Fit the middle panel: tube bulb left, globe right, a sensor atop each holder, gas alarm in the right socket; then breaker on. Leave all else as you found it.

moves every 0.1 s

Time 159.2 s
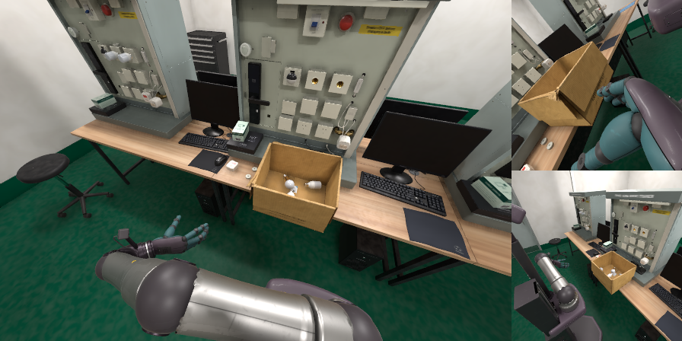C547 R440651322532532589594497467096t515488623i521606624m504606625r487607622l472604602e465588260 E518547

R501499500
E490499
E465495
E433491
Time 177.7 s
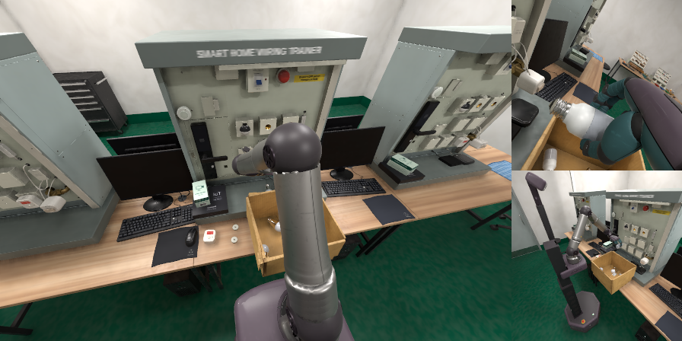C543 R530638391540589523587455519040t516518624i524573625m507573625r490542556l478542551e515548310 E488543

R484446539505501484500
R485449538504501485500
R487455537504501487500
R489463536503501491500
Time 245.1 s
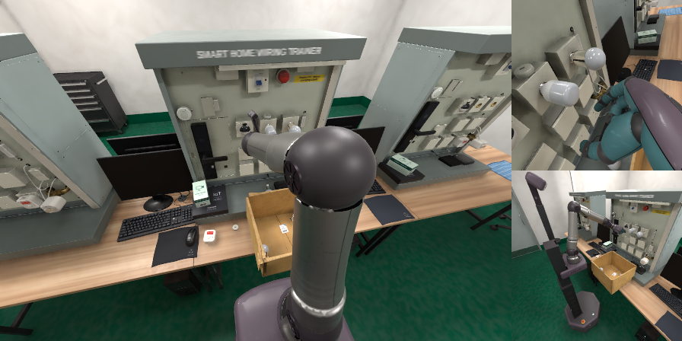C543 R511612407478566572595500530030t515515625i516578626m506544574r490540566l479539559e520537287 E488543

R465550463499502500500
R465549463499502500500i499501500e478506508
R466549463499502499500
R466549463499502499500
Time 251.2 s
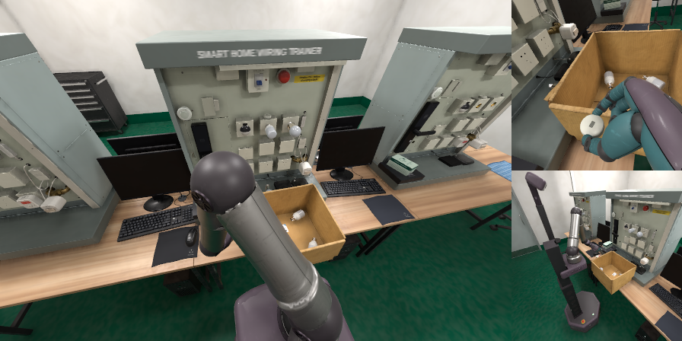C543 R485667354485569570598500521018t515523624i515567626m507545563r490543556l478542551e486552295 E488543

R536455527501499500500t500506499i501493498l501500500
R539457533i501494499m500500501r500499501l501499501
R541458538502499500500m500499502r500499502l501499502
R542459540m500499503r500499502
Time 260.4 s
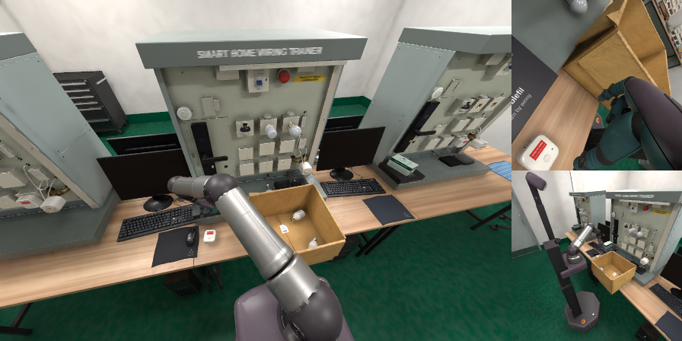C543 R443693369505597476598500518062t515495624i515599625m507544574r490540566l479539559e475598328 E488543

R475551479495500499500
R482549484496500500500
R488546488
R494544493
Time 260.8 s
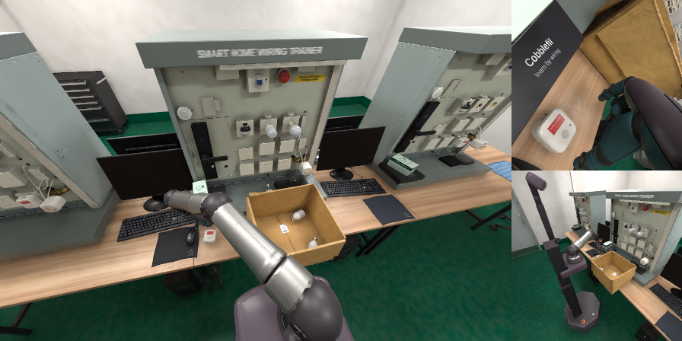C543 R436711363506595470598500518062t515495624i515599625m507544574r490540566l479539559e470618327 E488543

R498539497
R501527499500500500500
hold
hold
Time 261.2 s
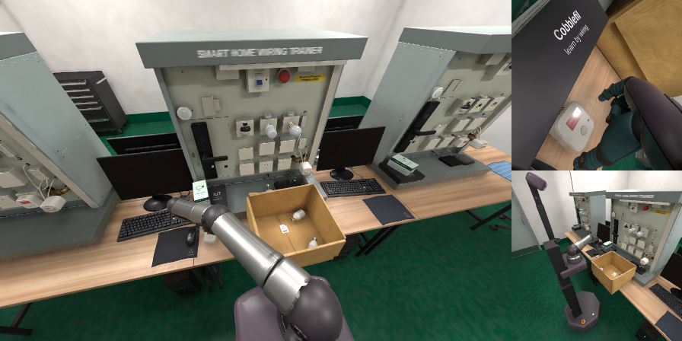C543 R435722362506595470598500518062t515495624i515599625m507544574r490540566l479539559e468630325 E488543

R501499499
hold
hold
Rt500499500i502501500m499500504
Rt500497500i504503500m498505523
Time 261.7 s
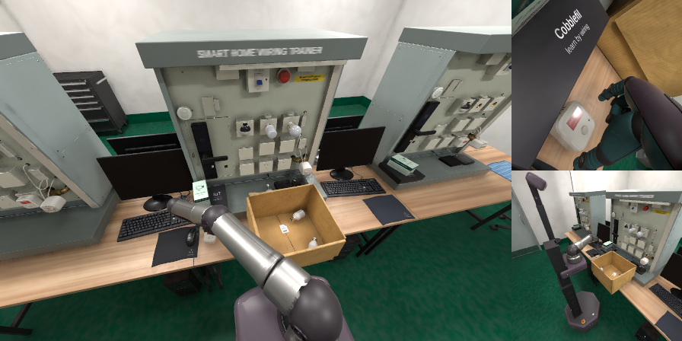C543 R435722362506595470598500518063t515494624i516600625m506544576r490540566l479539559e468630325 E488543

Rt500495499i507505499m498528544
Rt501495499i507505499m501552545
Ri502502500m502553528
Rt500498499i502503499m500538508
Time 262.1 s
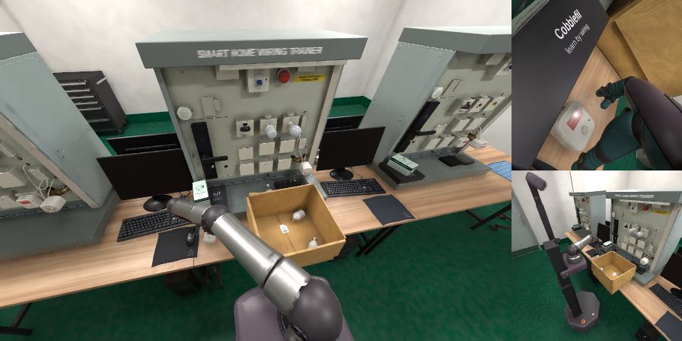C543 R435722362506595470598500518096t515489623i522605625m506595626r490540566l479539559e468630325 E488543

Rm500518500
hold
Rt500499500
Rt500501501i500499501m500499500
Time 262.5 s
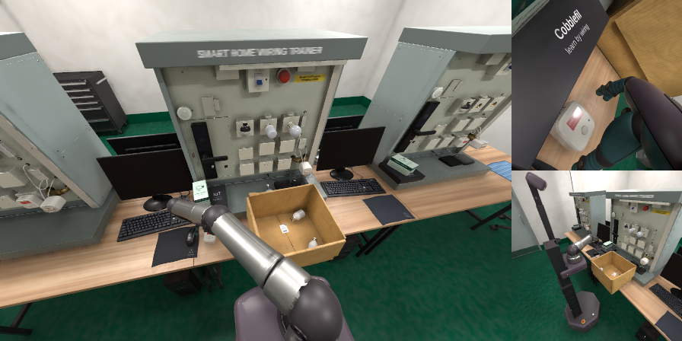C543 R435722362506595470598500518096t515488623i523606624m506606625r490540566l479539559e468630325 E488543

R502504499t500507502i500493501m500495500
R502512498i500493501
R502519497i500496500m500495500
R502522497i501502499m500496500
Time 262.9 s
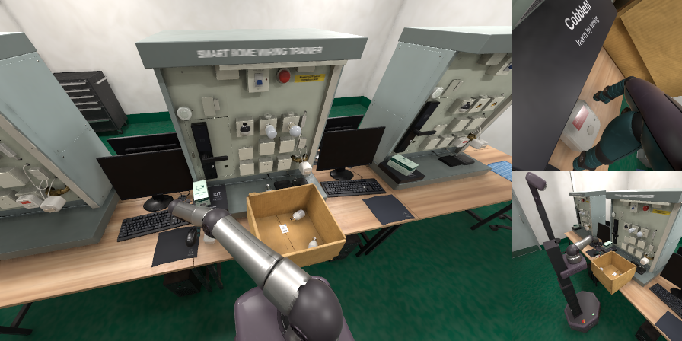C543 R435727362506595470598500518088t515494625i523595627m506601625r490540566l479539559e468634324 E488543

R502519498t500501500i501504498
R502515498t500502500i501503498m500497500
R502511499t500499500i500497498m500495500
R502508499m500494500
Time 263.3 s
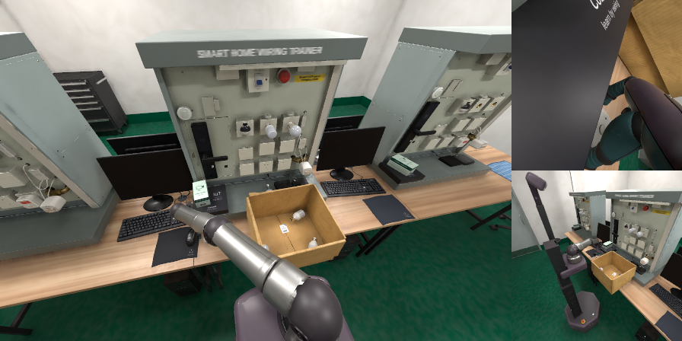C543 R435732362506595470598500518085t515496625i524595628m506597625r490540566l479539559e468642321 E488543

R502505499i500509498m500488500
R501502499t500499500m500488500
Rt500499500i500509499m500488500
Rt500502501i500498501m500501500
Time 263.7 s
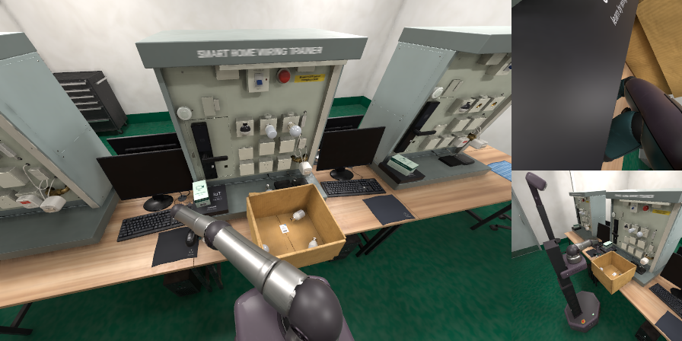C543 R435734362506595470598500518084t515493625i524602625m506582626r490540566l479539559e468646320 E488543

Rt500514502i500492501m500498499r500501498l500501499
Rt501526502i499486502m500494498r500500497l501500497
R502499499t501532501i499484502m500487498l501501497
Rt500488498i500501499m500500501r500500502l500500501
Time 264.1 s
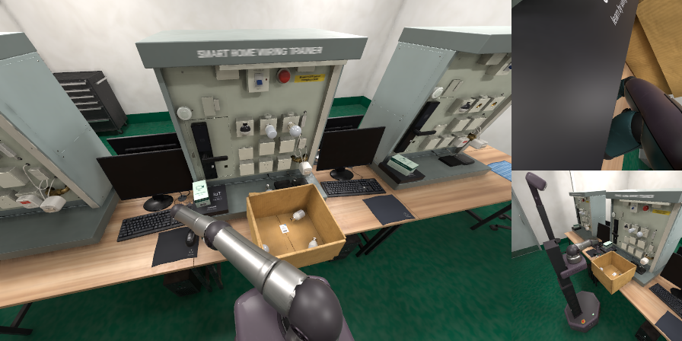C543 R435734362506595470598500518061t516509627i523588628m506583625r491540563l479539557e468646320 E488543

Ri501498498m500500501l500500503
Rt500498499i501506499m500495499r499501501l500500502
Rt500519500i500497501m500490498r500500497l500500498
Rt501534499i499491501m500484496r500500497l501500497
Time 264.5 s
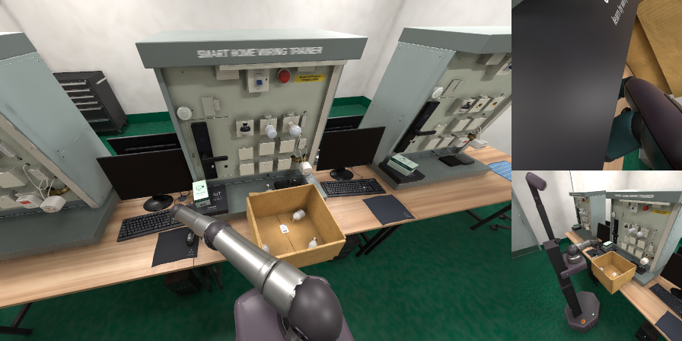C543 R435734362506595470598500518064t516506626i524590627m506580625r490540564l479539558e468647319 E488543

Rt501527498r500500497
Ri499492500m500484496r500500497l501501498
Rt500524497m500482495l500500498
R502496499r500500497l500500498
R502492498i500494499r500500497l500500498
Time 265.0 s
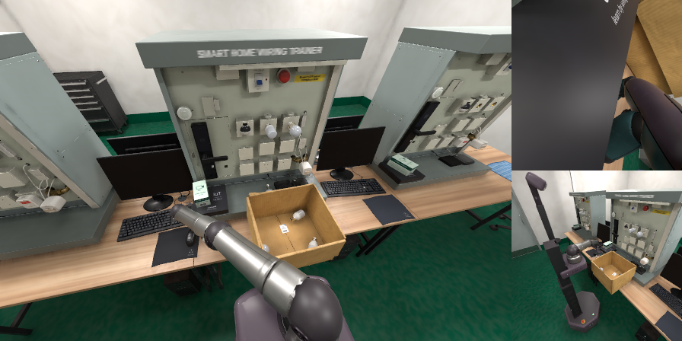C543 R435734362506595470598500518060t517508626i523585627m506580625r490540561l479540555e468646320 E488543

R502481499t499525497m500481495l500501498
R502468498
R502453497502500501500t499527496i500493499m499480495r500501498l500501498
R502442493505500501500
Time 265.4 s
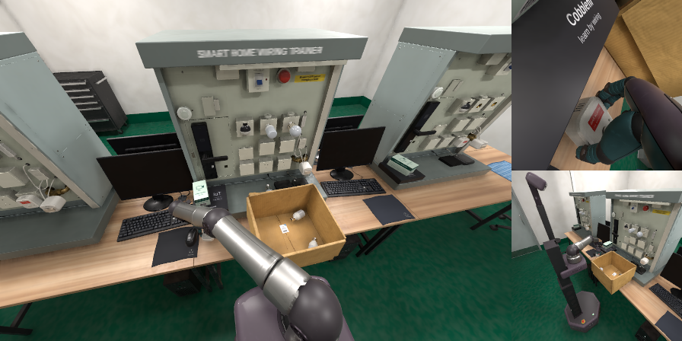C543 R435725362506595470598500518059t516507626i523584626m506580625r490540558l479541553e468630325 E488543

R503434489508500501500
R504431486510499501500t499528496m500480495r499501499l500501499e509418497
R506431485511499501500e509423490
R507432485511499501500e511429484
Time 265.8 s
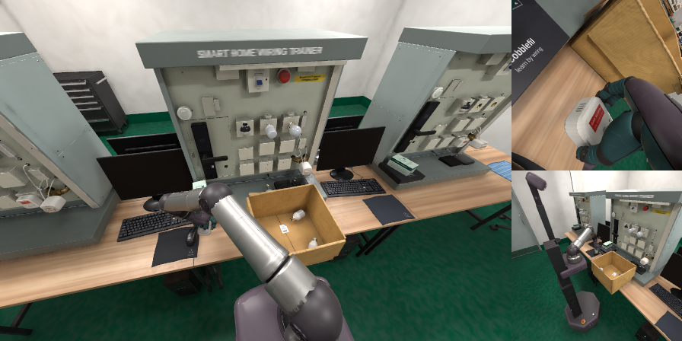C543 R436704359504598480598500519059t516507625i523583626m506579625r490541557l478542551e472600325 E488543

R509436488512499501500r500502499e513437482
R513441493512499501500e516444482
R519449500513499501500e518450482
R526456506514499501500
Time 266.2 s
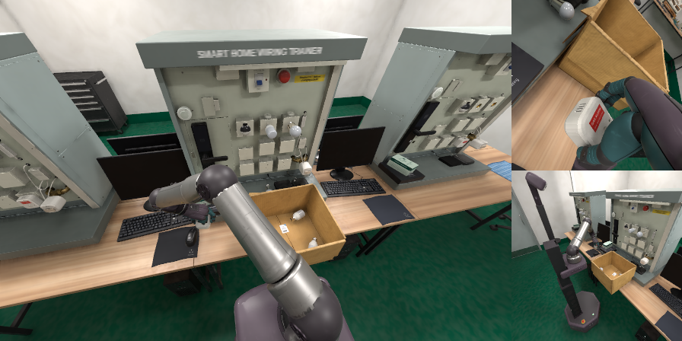C543 R440680356503600497598498520059t516507625i523583626m506580625r490543556l478542551e478578319 E488543

R532465513515499502500
R538472518516499502500
R544480524517499502500
R549487530517499501500
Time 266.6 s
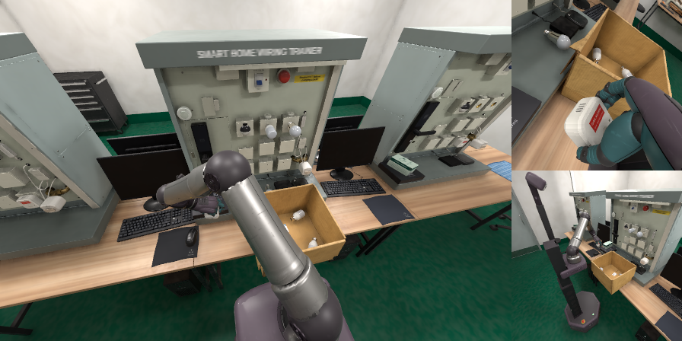C543 R450670362500599514598497521059t515507625i523583626m506580625r490543556l478542551e486564314 E488543

R554493534518499501500
R556496537518499502500
R557497538519498502500e514487495
R558497538519498502500e511490496
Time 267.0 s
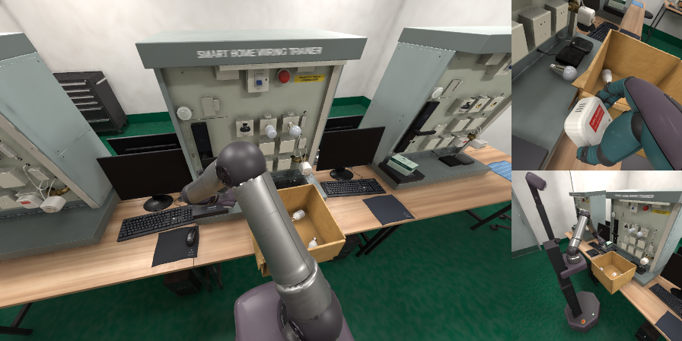C543 R471668377498592538597493521059t515507625i523583626m506580625r490543556l478542551e493558312 E488543

R558498538519498502500e508494498
R558498538519499502500
R557498538519499502500
R558499538519499502500
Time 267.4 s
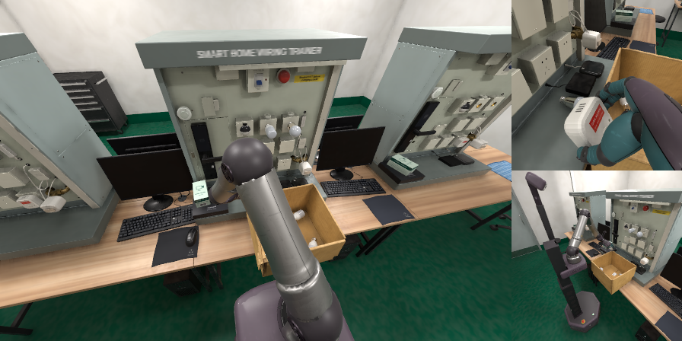C543 R491667392495581559597490521059t515507625i523583626m506580625r490543556l478542551e496557312 E488543

R557499538519498502500
R558499539519498502500
R558499539519499502500
R558499539519499502500
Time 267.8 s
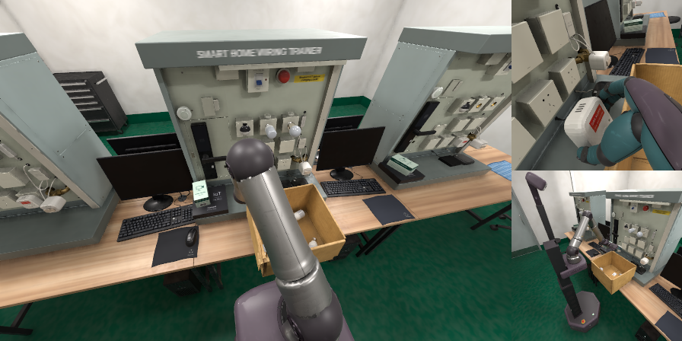C543 R511666406492566575597488521059t515507625i523583626m506580625r490543556l478542551e497561318 E488543

R557499539519499503500
R557499540519498502500
R556500540519498502500
R552503538518498502500t502528497m500479494
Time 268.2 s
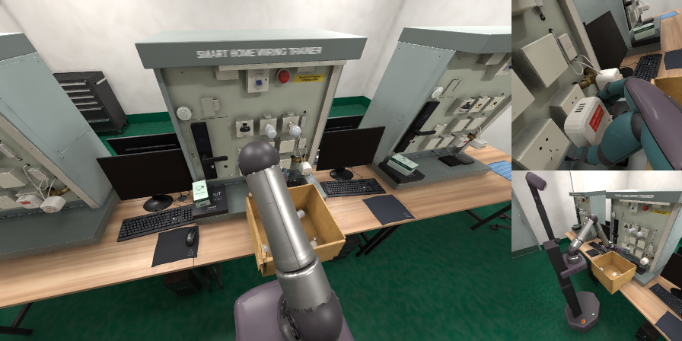C543 R531666421489547587597486520059t515507625i523583626m506580625r490543556l478542551e502570329 E488543

R544506536515499502500
R535509533512499502500
R525513531509499501500
R517518528
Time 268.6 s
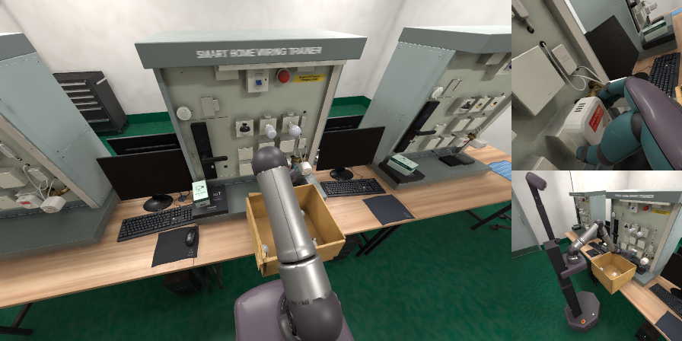C543 R544668432487534593597485519059t516507625i524583626m507579625r490543556l478542551e509582339 E488543

R510522526503500500500
R505523524
R503519518
R502511510
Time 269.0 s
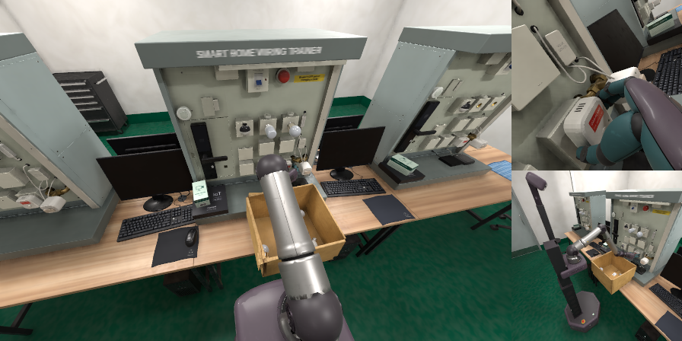C543 R548677442487531594597484519059t516507625i524583626m507579625r490543556l478542551e512593345 E488543

hold
R500499500
hold
hold
hold
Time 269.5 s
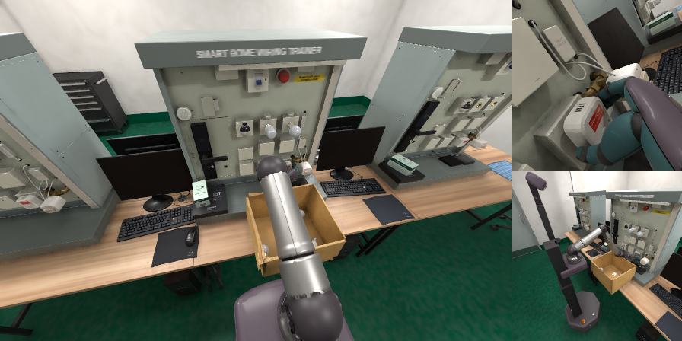C543 R548678443487531594597484519059t516507625i524583626m507579625r490543556l478542551e512594345 E488543

R500501501497501498500
R500504503494503496500
R500505505494503496500
R499504504
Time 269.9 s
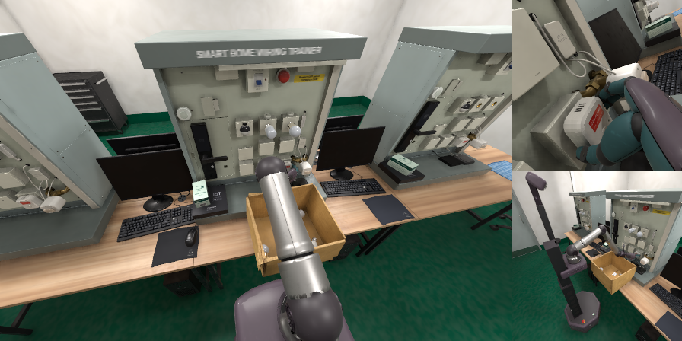C543 R548679444490536593597482517059t516507625i524583626m507579625r490543556l478542551e511595345 E488543

R500502504
R500500503
R500499504
R500499504
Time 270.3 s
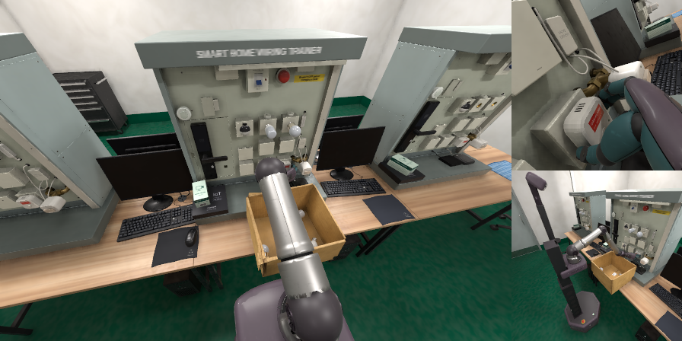C543 R547680446491537593597481517059t516507625i524583626m507579625r490543556l478542551e511596346 E488543

R500499504
R499499504
R499499505
R499499505
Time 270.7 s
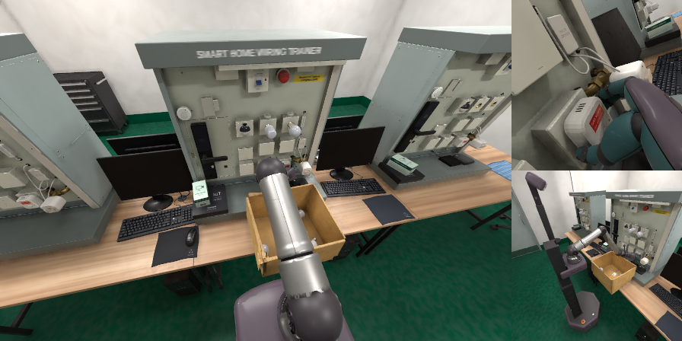C543 R547680447491537592597481517059t515507625i523583626m507579625r490543556l478542551e511596346 E488543

Rt501529496i500495500m499479493
hold
hold
R500499501
R500499498
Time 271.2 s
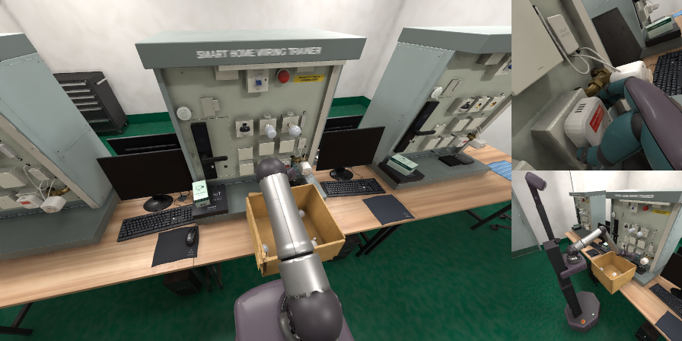C543 R547680447491537592597481517059t515506625i523582626m506579624r490543556l478542551e512597346 E488543

R501499496
R501499495
R501499495
hold
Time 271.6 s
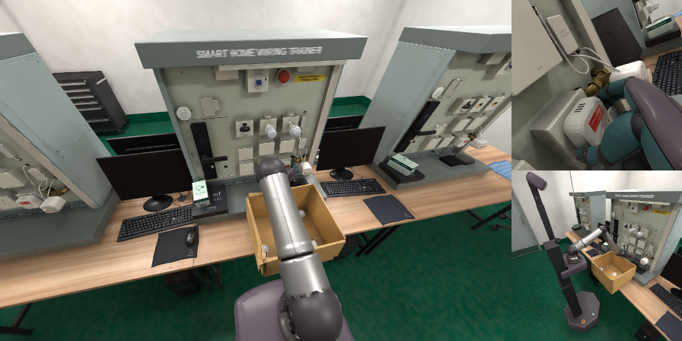C543 R547680446491537593597481517059t516506625i524583626m506579625r490543556l478542551e512596345 E488543

hold
R500499497t501526498i499497500m499482494
R500499498t501517499i500499500m500488496
Rt500506500m500496499
R501498498t500498500i500501500m500501500
R501494495t500496500i500503500m500503500
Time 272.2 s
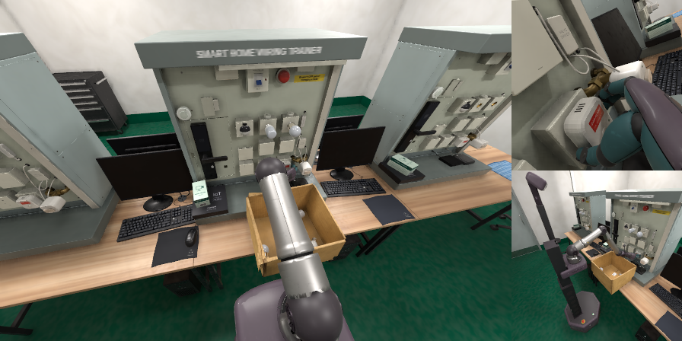C543 R547680446491537593597481517062t515505625i524584626m506581625r490543556l478542551e511596345 E488543

R502489490t500492500i500509500m500511500r500499501l500499501
R504480482t500488499i500512499m500518500r500499502e496478491
R505472474t500494499i500508499m500512500r500498506l501498505e496468487
R502463467501499501500t500501499m500504500r500499504l501499504e496459481
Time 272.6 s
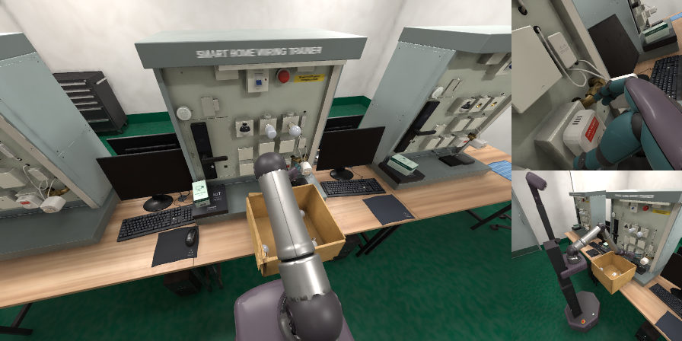C543 R548672439491537593597481517085t515495624i524595625m506596625r490541560l478540554e510589343 E488543

R496457463502498502500t500506500i500496500m500495500r500498508l501498507e497454476
R484451462504497504500t500507500e495452470
R474446463506497505500t500508501i500495500m500496500r500500504
R467444463508496506500i500496500m500495500r500500501
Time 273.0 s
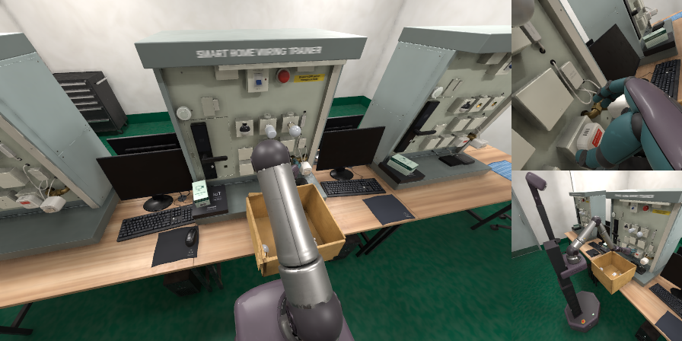C543 R543657428487533594597484519074t516503624i523591625m506592625r490540566l479539559e509571333 E488543

R465443464508495506500t499506500i500495500m500495500
R465442467508495506500i500495500m500495500
R465440472508495506500t500508499i500495500m500495500
R466438479509495507500t500504500i500495500m500495500
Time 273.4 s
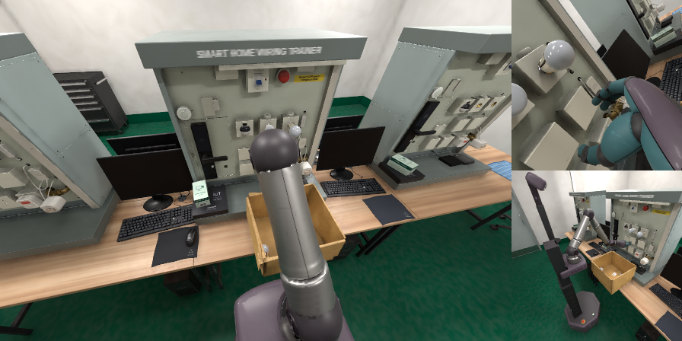C543 R529633416479521595597490524058t515511624i523584625m506585625r490540566l479539559e508555317 E488543

R467437485508495507500t500504500i500495500m500495500
R469436492508496506500t500504500i500495500m500495500
R470435498508496506500t500504500i500495500m500495500
R470434505508495506500t500504500i500495500m500495500
